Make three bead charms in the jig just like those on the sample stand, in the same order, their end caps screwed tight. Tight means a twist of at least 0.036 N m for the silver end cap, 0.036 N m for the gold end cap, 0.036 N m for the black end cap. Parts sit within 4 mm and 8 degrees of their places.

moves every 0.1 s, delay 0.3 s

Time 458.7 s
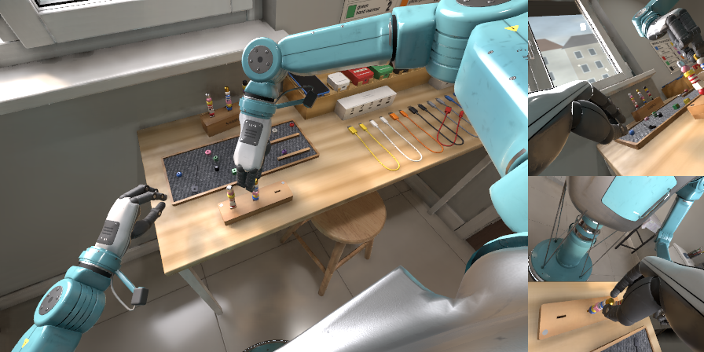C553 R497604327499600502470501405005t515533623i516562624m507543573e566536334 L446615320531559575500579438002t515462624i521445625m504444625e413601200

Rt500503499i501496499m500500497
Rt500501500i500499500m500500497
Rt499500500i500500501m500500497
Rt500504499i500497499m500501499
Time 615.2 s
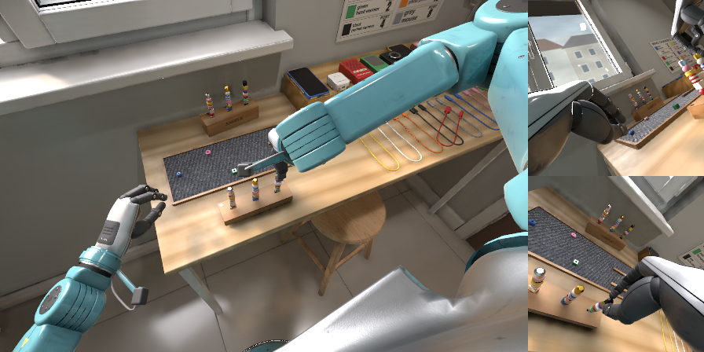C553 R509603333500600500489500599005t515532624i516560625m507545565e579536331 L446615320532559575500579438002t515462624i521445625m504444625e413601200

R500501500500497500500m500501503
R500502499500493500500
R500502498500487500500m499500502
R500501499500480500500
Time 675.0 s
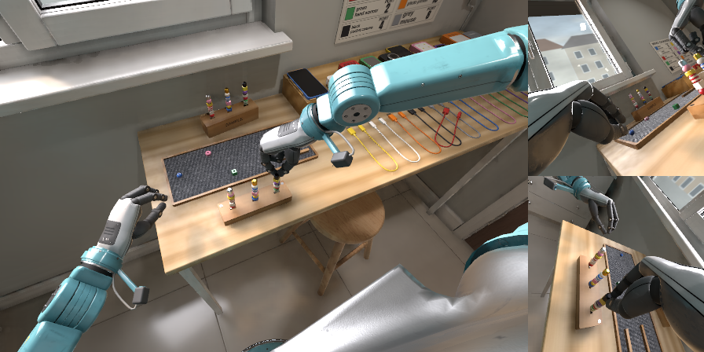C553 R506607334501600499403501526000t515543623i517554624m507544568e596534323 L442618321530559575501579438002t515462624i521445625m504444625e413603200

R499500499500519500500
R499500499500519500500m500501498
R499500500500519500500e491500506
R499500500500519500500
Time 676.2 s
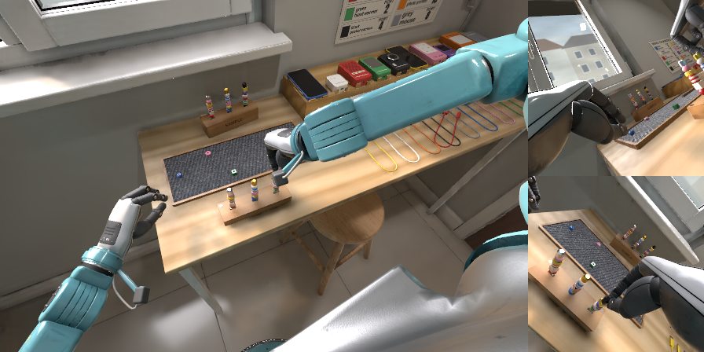C553 R506607335499600499454500589000t513543623i517551623m507545563e588539328 L442619321530559575501579438002t515462624i521445625m504444625e413603200

R498500499500511499500t504500500i500502500
Rt504503500i500499500
R499500499t504504499i500498499
R499500499500500500500m500500499
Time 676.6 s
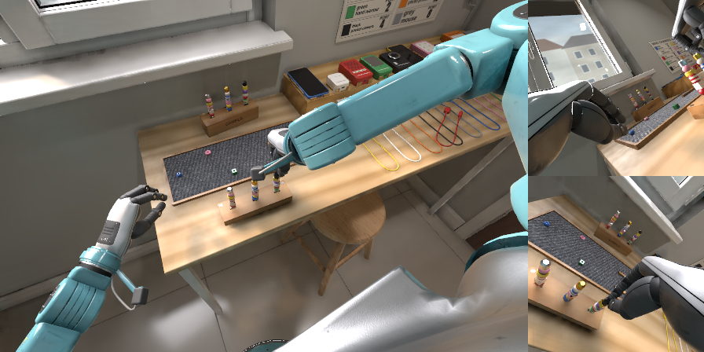C553 R509605333499600499479500598000t511543622i517552623m507545564e584537329 L445616320531559575500579438002t515462624i521445625m504444625e413601201

Rt504503499
hold
R499500500t504501500i500499500m500500501
Rt503494501i499505501m500499505
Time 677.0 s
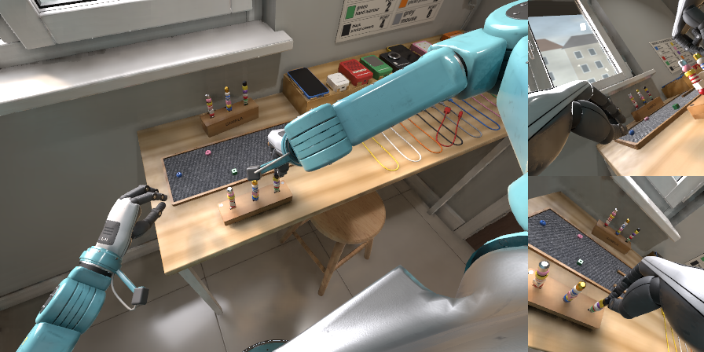C553 R509605333499600499480500598000t512544622i517552623m507545563e582537330 L445616321531559575500579438002t515462624i521445625m504444625e413601201

Rt503487502i498511502m500497506
Rt503485502i498513502m500499505
Rt504485502i499509501m499500506
Rt503491500m499501505
Rt501497500
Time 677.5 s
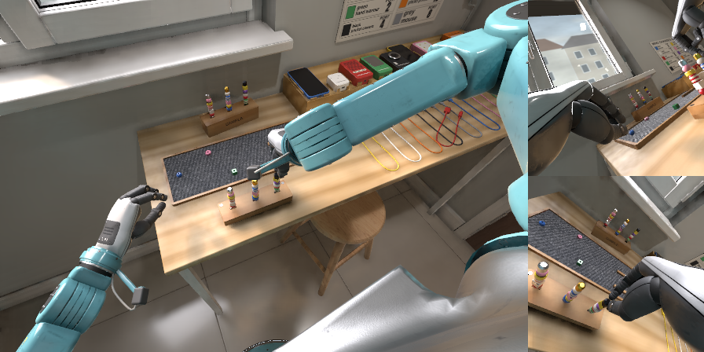C553 R509605333499600499480500598000t512537623i516560625m507543568e582537330 L445616321531559575500579438002t515462624i521445625m504444625e413601201

Rt500501500
Rt499502500
hold
hold
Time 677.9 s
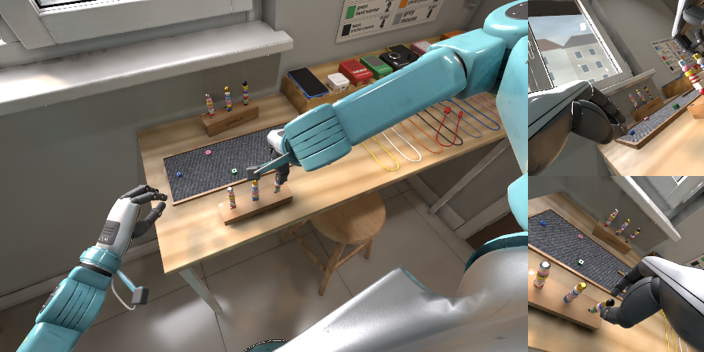C553 R509605333499600499480500598014t516526624i515566625m506543574e582537330 L445616321532559575500579438002t515462624i521445625m504444625e413601201

hold
R500500500500499500500
R500499499500495500500
R501498498500490500500
R501499498500484500500
R501500499500478500500e523494489
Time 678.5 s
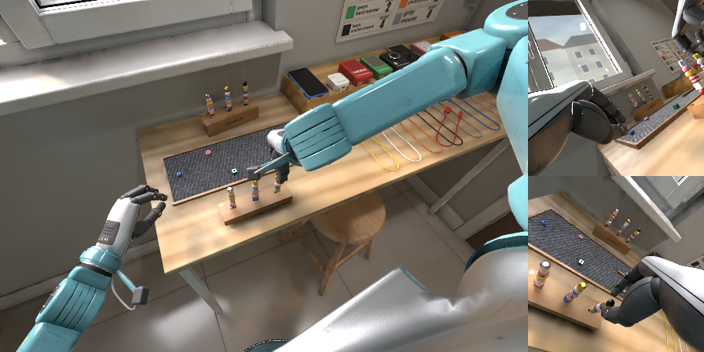C553 R509605333499600499479501598012t515528624i515566625m506544574e582537330 L445616321532559575500579438002t515462624i521445625m504444625e413601201

R500500500500472500500
R500499500500469501500
R500500500499468501500
R500500501500468501500
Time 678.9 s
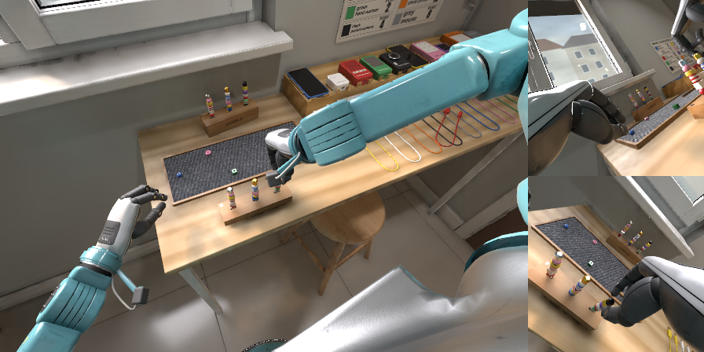C553 R506606333500600499457501590012t515528624i515566625m506544574e586538329 L442618320530559575501578438002t515462624i521445625m504444625e412603200

R501500500500467500500
R501500500500467500500
R500500500500467501500
R500500501500468501500
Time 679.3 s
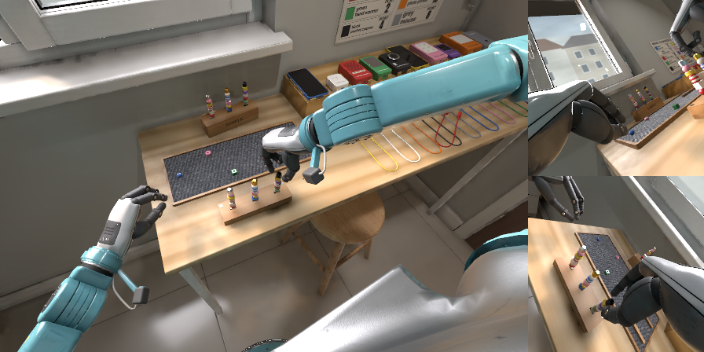C553 R506607334500600499422500563012t515528624i515566625m506544574e595537323 L442618321530559575501579438002t515462624i521445625m504444625e413603200

R500500500500468500500
R500500500500467500500
R499500500500467500500
R499500499500467501500
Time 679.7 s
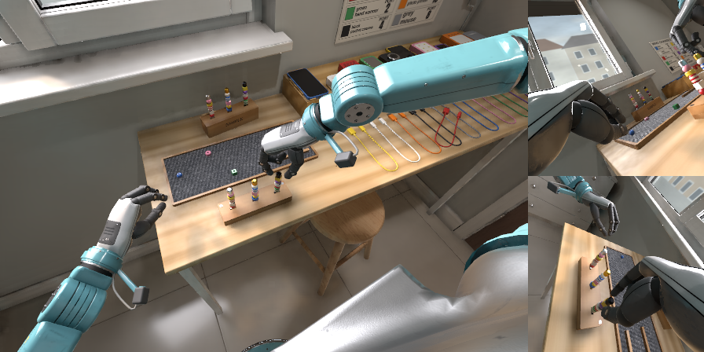C553 R506607334500600499401500515012t515528624i515566625m506544574e598535322 L442618321530559575501579438002t515462624i521445625m504444625e413603200

R500500499500467501500
R500500499500467501500
R500500499500467500500
R500500500500467500500
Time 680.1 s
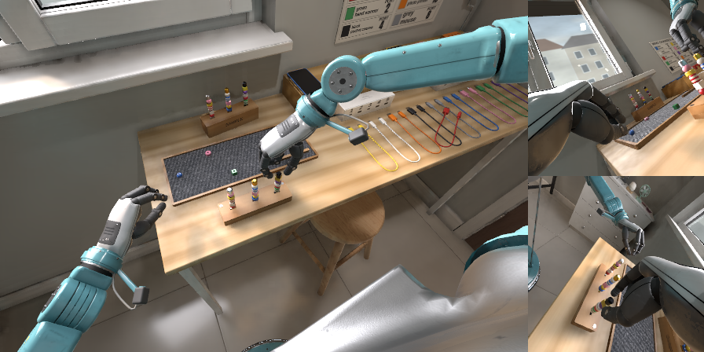C553 R506607334500600499405499469012t515528624i515566625m506544574e593535325 L442618321530559575501579438002t515462624i521445625m504444625e413603200

R500500500500467500500e474502513
R499501500500467500500
R499501501501468500500
R500500501501468501500e472500509
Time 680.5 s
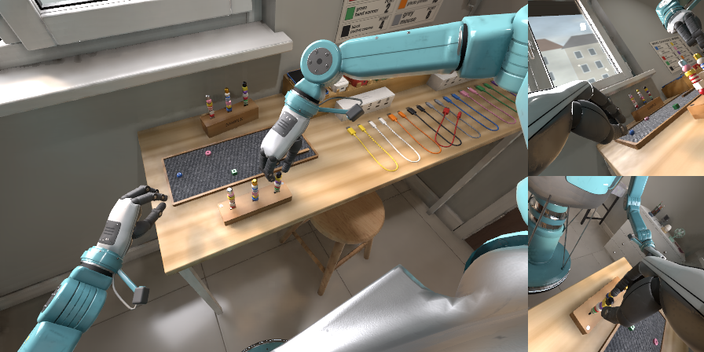C553 R506607334500600499429499429012t515528624i515566625m506544574e585537329 L442618321530559575501579438002t515462624i521445625m504444625e413603200

R501500500500470500500
R500500500500474500500
R500501499500480500500
R500500500501486500500
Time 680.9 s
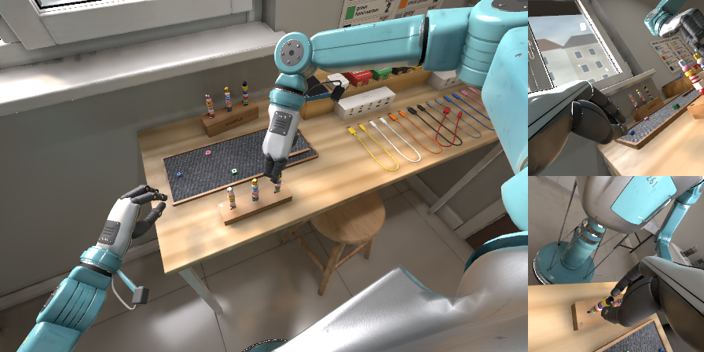C553 R506606334499600499469499405012t515528624i515566625m506544574e574538333 L442618320530559575501579438002t515462624i521445625m504444625e412603200

R500500500501493499500
hold
R500500500500500500500
hold
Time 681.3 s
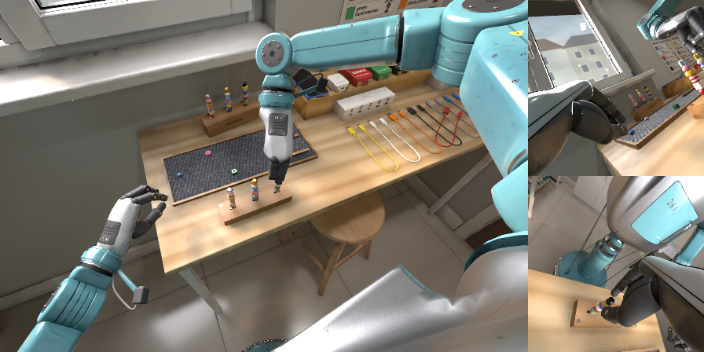C553 R506607334499600499495499400012t515528624i515566625m506544574e567538335 L442618321530559575501579438002t515462624i521445625m504444625e413603200

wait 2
Rt500502500i500498500
Rt500504500i500496500
Rt500504500i500496500
Rt500504500i500495500
Rt500504500i501495500
Rt500504500i501495500
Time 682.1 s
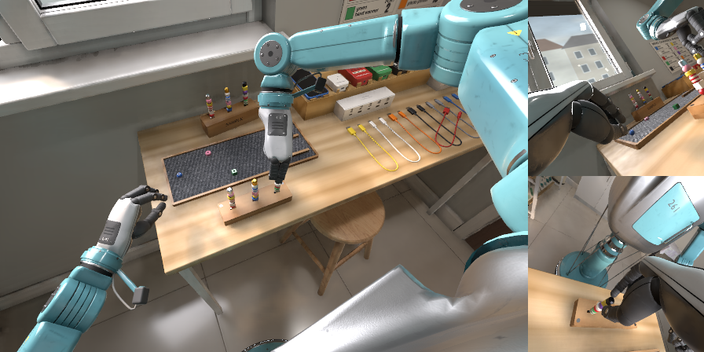C553 R506607334499600499495499400008t515530624i515563625m506544574e566538335 L442618321530559575501579438002t515462624i521445625m504444625e413603200

Rt500504500
Rt500502499i500497499
Rt501507497i501493497m500500498
Rt501511496i502488495m500500497
Rt501512496
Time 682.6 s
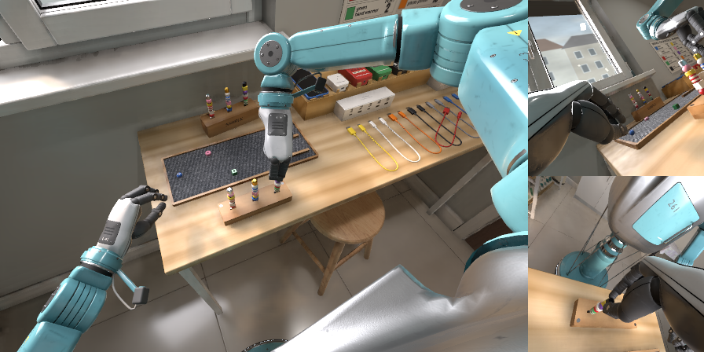C553 R506607334499600499495499400002t515534625i516559626m506544574e566538335 L442618321530559575501579438002t515462624i521445625m504444625e413603200

R499500500m500500497
Rm500500497
R499500501m500500497
Rm500500497
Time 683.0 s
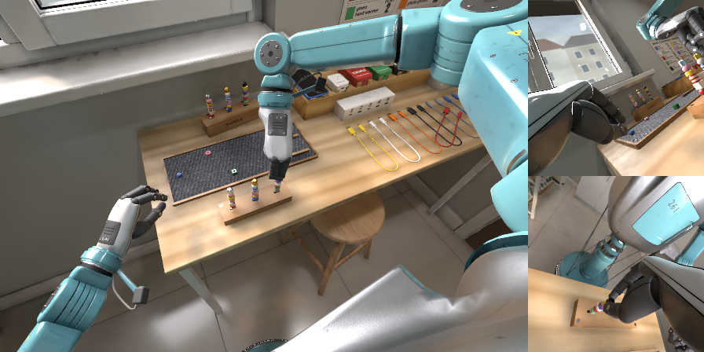C553 R506607334499600499495499400000t515535624i516557625m506544571e566538335 L442618321530559575501579438002t515462624i521445625m504444625e413603200

R500500500
Rm500500497
hold
Rm500500497
R500500500500504500500
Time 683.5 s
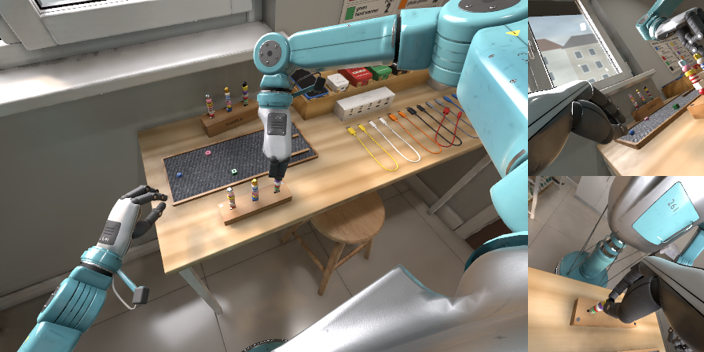C553 R506607334499600499495499400000t515535624i516557625m506544567e566538335 L442618321530559575501579438002t515462624i521445625m504444625e413603200

R500500500500511500500
R500500500500517500500m500501499e514497497
R500500500500519500500
R500500500500520500500
